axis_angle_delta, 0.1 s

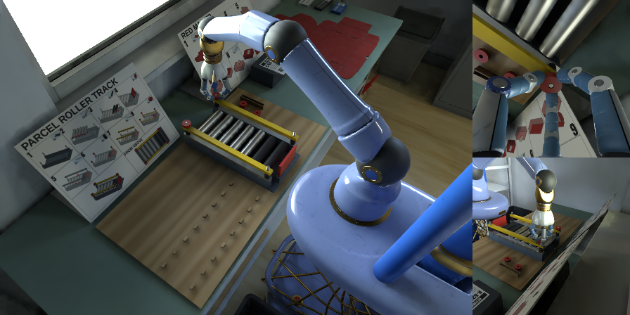R 641 -137 120, -1 -1 -100, 99 15 -1, 22, tips 0 -18 145, 17 7 146, -17 11 145. Base. Camera 78 549 900, 35 -50 -79, -82 -57 0

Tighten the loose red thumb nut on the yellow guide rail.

position: 0.0 0.0 0.1; rotation: -0.01 -0.01 -1.00 30.0; gripper: 0.7; thumb: 0.0 1.3 -0.7; index: -2.0 -0.8 -1.1; middle: 1.8 -1.2 -1.1
base: 0.0 0.0 0.0
